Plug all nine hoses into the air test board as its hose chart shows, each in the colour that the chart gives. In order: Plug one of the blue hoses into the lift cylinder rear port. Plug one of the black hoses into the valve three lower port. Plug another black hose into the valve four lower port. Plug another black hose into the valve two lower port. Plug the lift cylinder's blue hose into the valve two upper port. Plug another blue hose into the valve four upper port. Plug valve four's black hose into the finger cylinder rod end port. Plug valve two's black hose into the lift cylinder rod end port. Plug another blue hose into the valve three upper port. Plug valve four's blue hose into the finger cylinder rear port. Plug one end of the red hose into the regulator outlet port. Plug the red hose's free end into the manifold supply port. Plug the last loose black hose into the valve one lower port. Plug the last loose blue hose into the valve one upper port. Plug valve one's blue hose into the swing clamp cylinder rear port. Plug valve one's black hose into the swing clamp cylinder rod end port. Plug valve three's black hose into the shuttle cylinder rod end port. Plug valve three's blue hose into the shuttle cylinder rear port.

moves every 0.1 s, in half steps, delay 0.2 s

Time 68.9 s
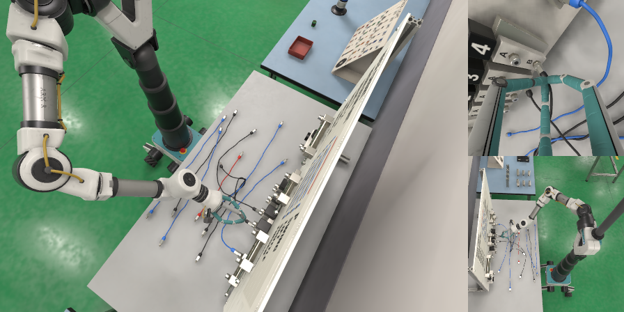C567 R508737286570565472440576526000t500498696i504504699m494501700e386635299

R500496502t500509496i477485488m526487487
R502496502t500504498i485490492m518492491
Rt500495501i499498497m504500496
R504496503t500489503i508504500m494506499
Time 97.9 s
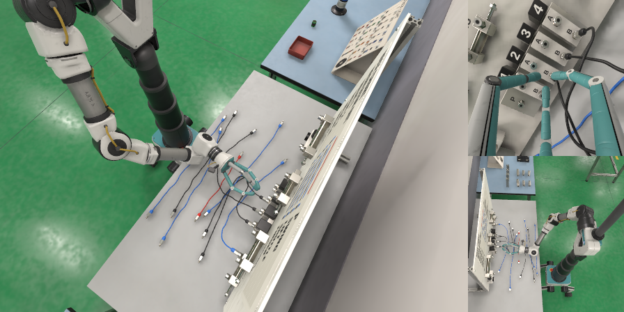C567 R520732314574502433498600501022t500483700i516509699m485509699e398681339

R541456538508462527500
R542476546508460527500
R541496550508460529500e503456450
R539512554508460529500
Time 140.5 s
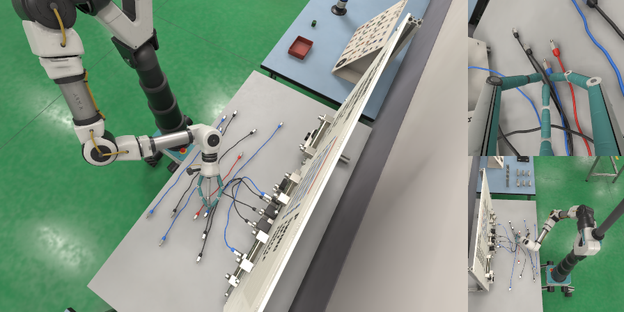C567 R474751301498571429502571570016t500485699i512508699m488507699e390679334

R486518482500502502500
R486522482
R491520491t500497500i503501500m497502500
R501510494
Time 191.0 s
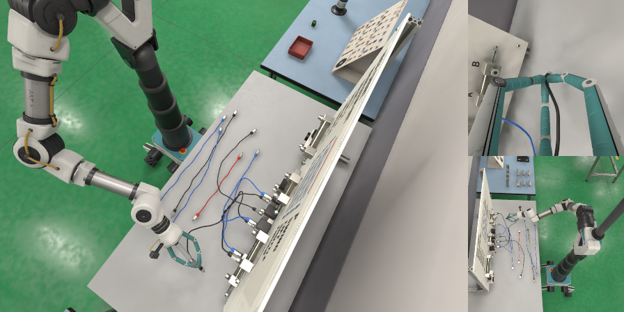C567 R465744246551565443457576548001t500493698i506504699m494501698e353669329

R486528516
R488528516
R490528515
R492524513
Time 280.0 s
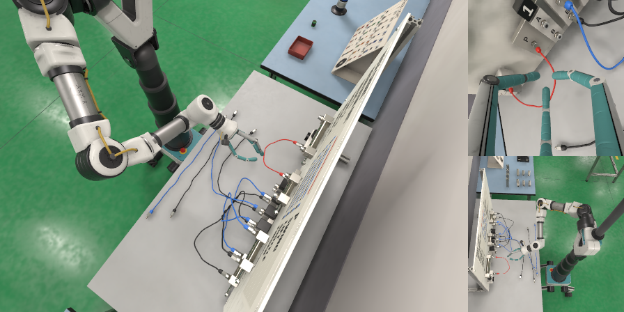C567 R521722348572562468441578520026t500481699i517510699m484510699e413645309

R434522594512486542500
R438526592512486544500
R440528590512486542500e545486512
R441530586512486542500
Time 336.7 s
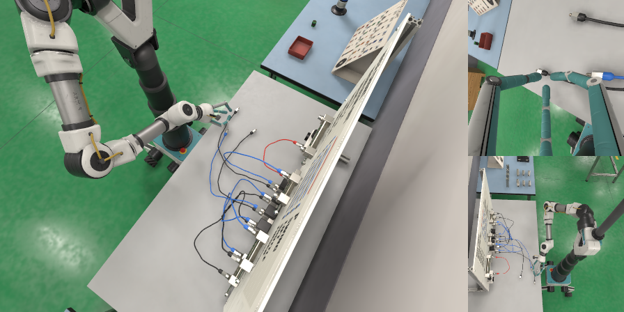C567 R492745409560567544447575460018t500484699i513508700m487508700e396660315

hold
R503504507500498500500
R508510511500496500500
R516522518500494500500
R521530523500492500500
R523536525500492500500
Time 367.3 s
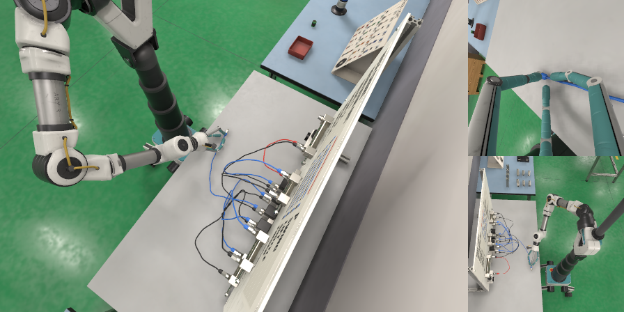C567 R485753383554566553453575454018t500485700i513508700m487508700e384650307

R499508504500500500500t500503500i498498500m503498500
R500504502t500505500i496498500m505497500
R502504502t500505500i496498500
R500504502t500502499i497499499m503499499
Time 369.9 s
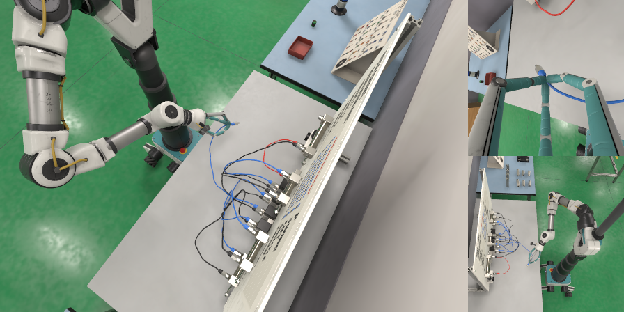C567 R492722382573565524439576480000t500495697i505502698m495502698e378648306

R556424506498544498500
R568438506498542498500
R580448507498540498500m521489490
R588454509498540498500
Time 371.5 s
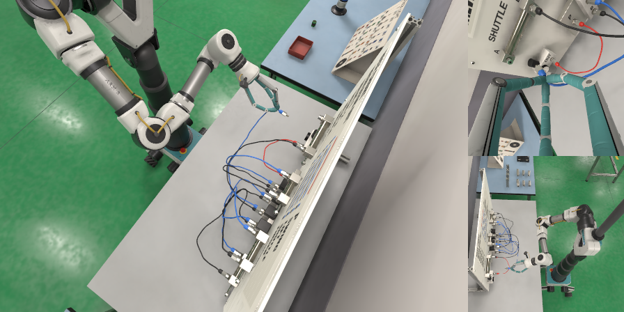C567 R538690380568562461446578531000t500495697i506502698m495502698e434664339

hold
R511500506498500498500
R525500506497500495500
R545500509495500493500
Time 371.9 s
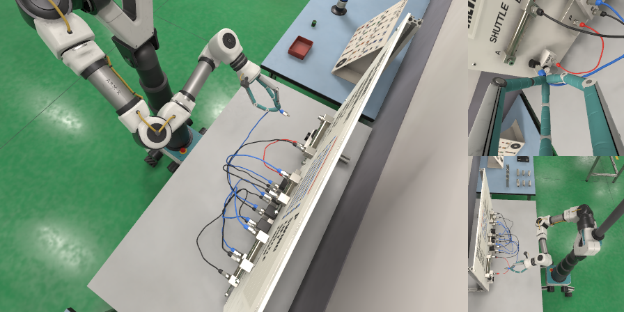C567 R538689380568562461446578532000t500495697i506502698m495502698e435664339

R559498513495500491500
R569500514493498491500
R573500513493498491500
R570500508495498491500
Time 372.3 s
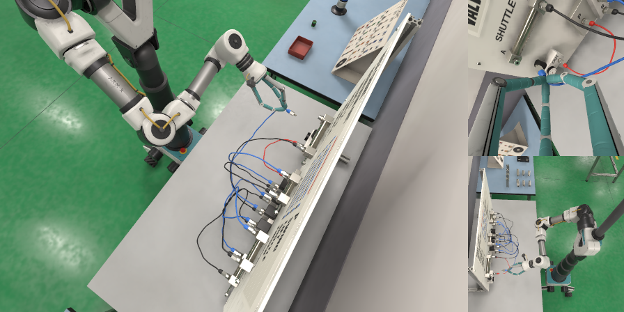C567 R546689380570559459449581530000t500495697i506502698m495502698e438663341

R564498505497498492500
R550498501
R535498499
R520498499
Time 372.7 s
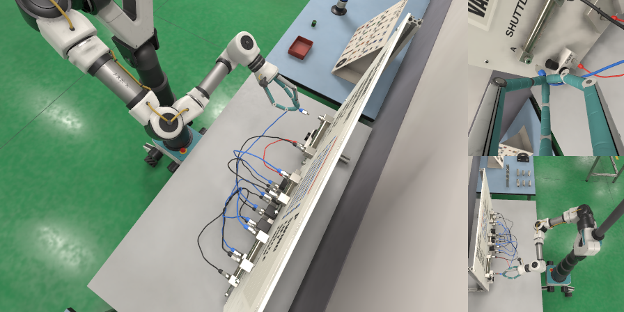C567 R557689381573554458453584527000t500495697i506502698m495502698e444661345

hold
hold
hold
hold
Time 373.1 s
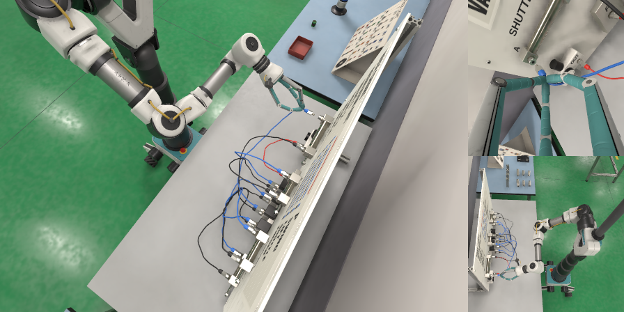C567 R561689381573554458453584527000t500495697i506502698m495502698e445660346

R504496501
R510496497498500500500
R517496494
R519496493
R517496492
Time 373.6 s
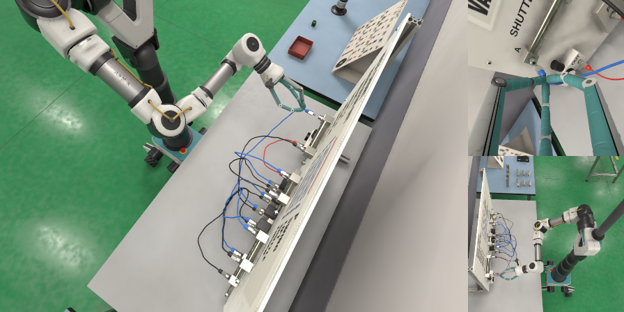C567 R562689380573554458453584527000t500496697i506502698m495502698e446660346

R515496492
R513496494500498500500
R511496495
R509496495
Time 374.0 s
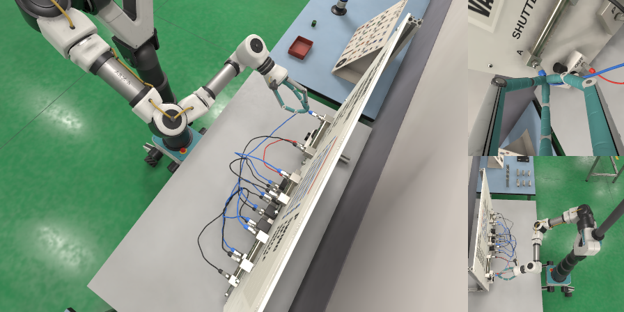C567 R565689378573553458453585526000t500496697i506502698m495503698e447659346

hold
hold
hold
R507500495
R511498492
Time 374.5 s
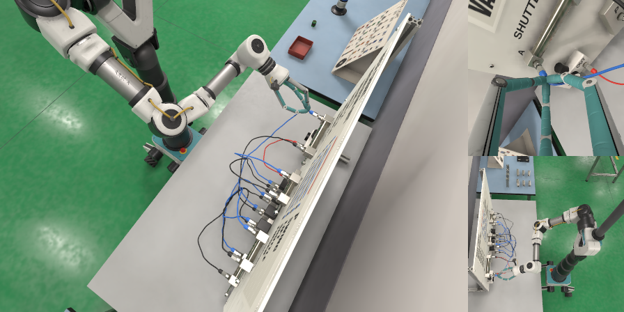C567 R565688378574554459453584526000t500496697i505503698m495503698e447658346

R516498488
R520496487
R522494485
R525494483
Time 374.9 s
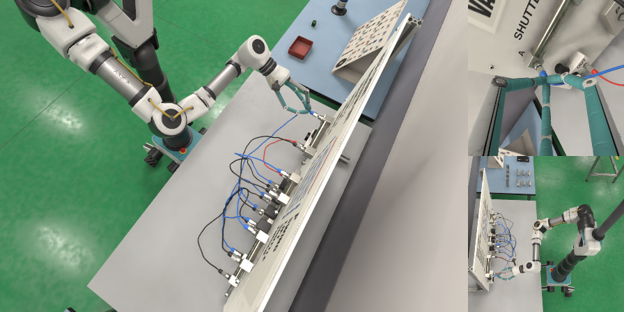C567 R566688377574554459453584526000t500497697i505504698m495504698e447658346

R523494481
R523494479
hold
R519496481i481485491
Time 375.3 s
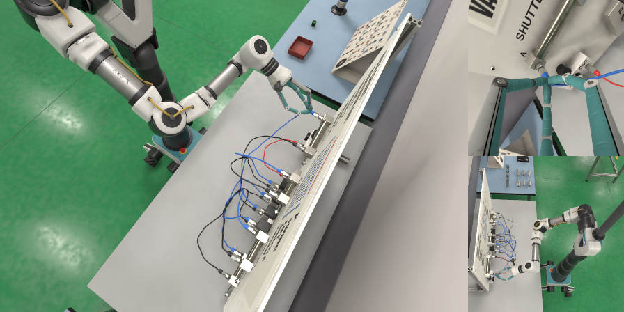C567 R568688377574554460453584526000t500499696i505506697m495505698e448657346

hold
hold
R517500480
R517502480
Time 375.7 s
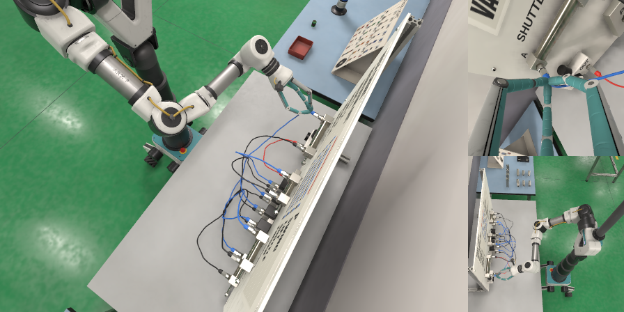C567 R568687376574554460452584526000t500500696i504507697m495507698e448656345

R517504478
hold
hold
R517502480
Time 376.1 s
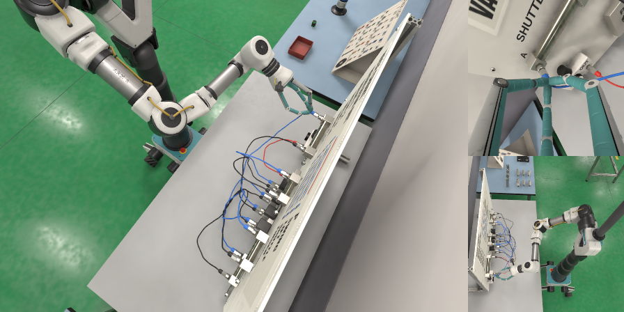C567 R568688376574554460452584526000t500500695i504508697m494507698e448656345

Rt500507497i483485492m520486490
Rt500508497i482484492m521484490
Rt500509496i481484491m522484489
hold
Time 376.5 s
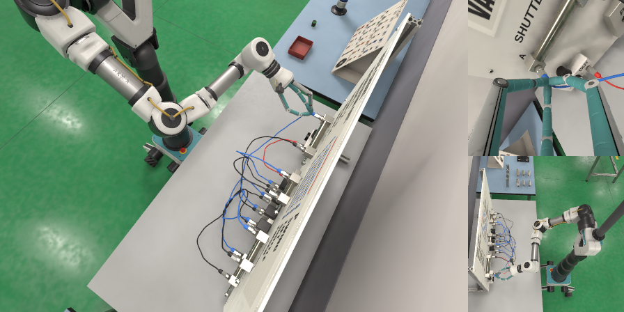C567 R569689375574554460452584526000t500500695i504508697m494507698e448656345

R512496490
R505496495
R498496500
R493496505
R489496508
R486494512
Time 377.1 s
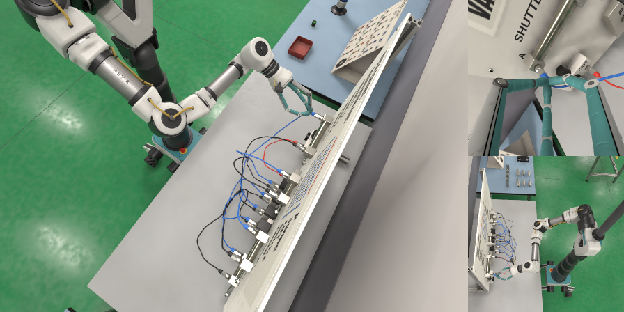C567 R568689376574554459452584526000t500500695i504507697m494506698e448657345

R486494514t500510496
hold
hold
hold
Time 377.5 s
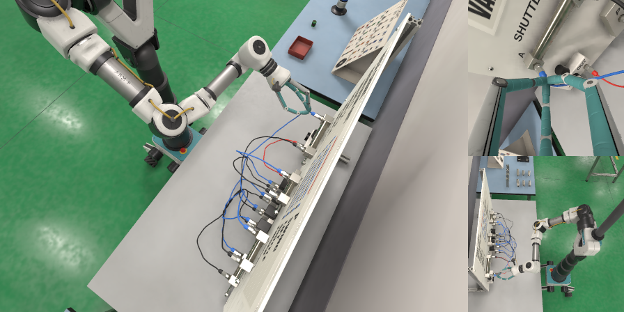C567 R566688377574554459453584526000t500498696i505504697m494503699e447658345

hold
R497496508t500507497i486491494m516491492
R499498506t500497501i498498499m504498498
Rt500489503i507503502m494504501
Rt500489503i508505502m492506501
Ri508505502
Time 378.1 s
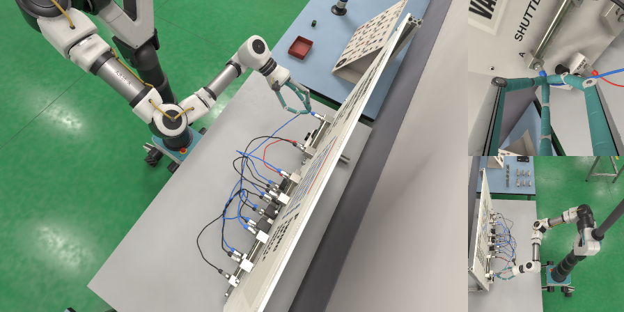C567 R566688377574553459453585526000t500496697i506503698m494502699e447658345

Ri503502500
Rm499500500
R500498502
hold
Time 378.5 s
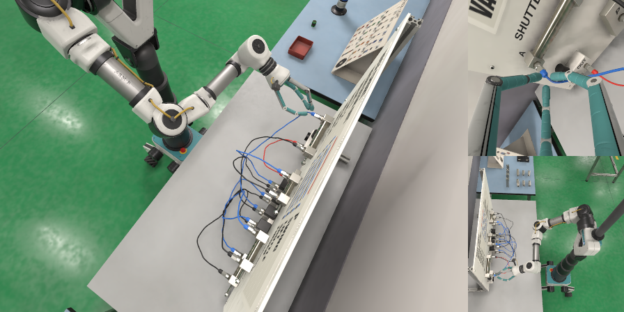C567 R566688377574553459453585526018t500485700i513508699m486508700e447658346

R497494504
R493488507
R482480514
R468472524
R450470539t500494500i505503501m496503500
R430476555t500489500i510506501m491506500
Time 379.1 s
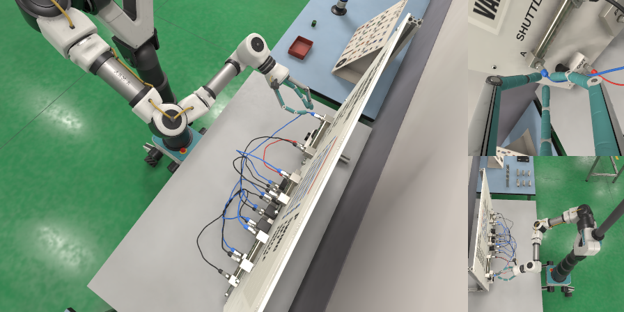C567 R564686378574553459453585526018t500485700i513508699m486508700e447658345

R414488566t500485500i514508500m487508500
R405498573t500488500i511506500m489506500
R402506575
R403516573
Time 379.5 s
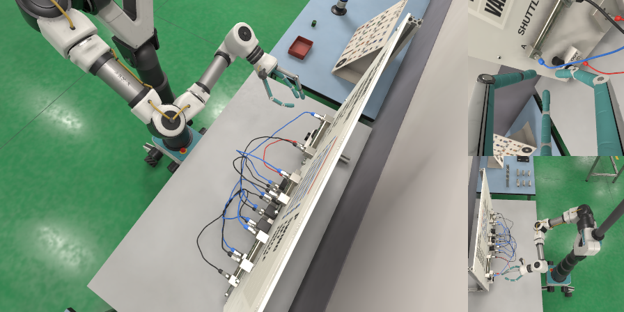C567 R553683387574553459453585526045t500471700i525514700m476514700e445660346

R405524571i501501500
R407532567
R410534566
R412534562
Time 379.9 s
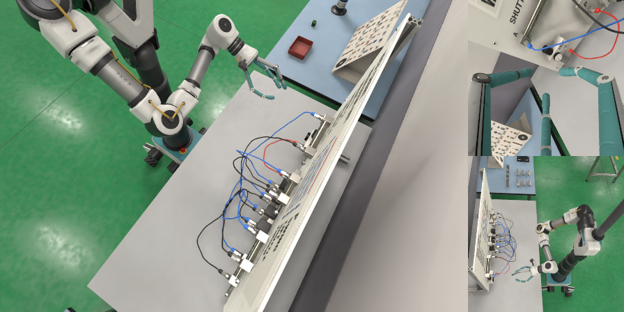C567 R537686398574553459453585526053t500467700i529516700m471516700e442666351

R424530554
R441524542
R464514527
R482508516
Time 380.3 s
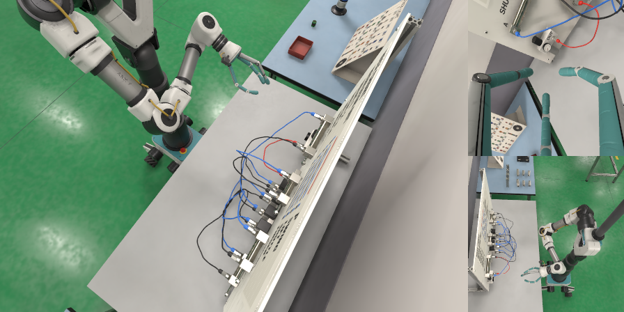C567 R524692408574553459453585526054t500467700i529517700m471516700e437673356

hold
R497500504
hold
hold
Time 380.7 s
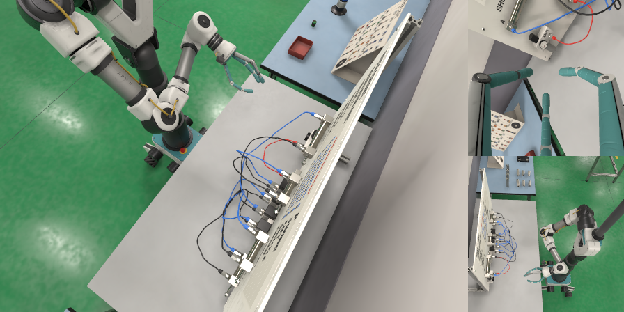C567 R520693410574553459453585526054t500467700i529517700m471516700e436675358

hold
hold
hold
hold
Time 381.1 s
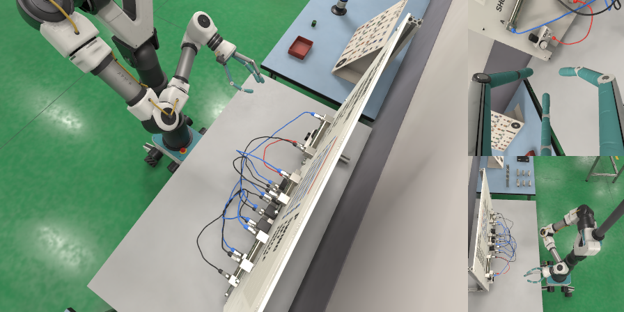C567 R520693410574553459453585526054t500467700i529517700m471516700e436675358

hold
hold
hold
hold
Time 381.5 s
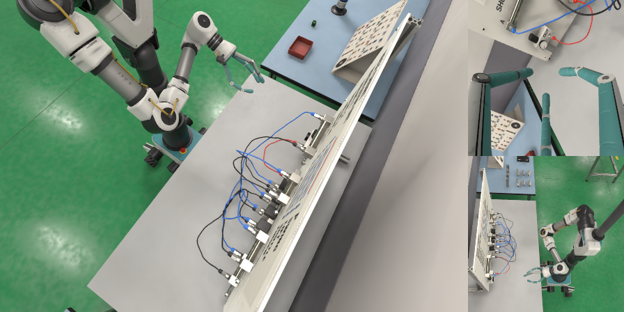C567 R520693410574553459453584526054t500467700i529517700m471516700e436675358

done
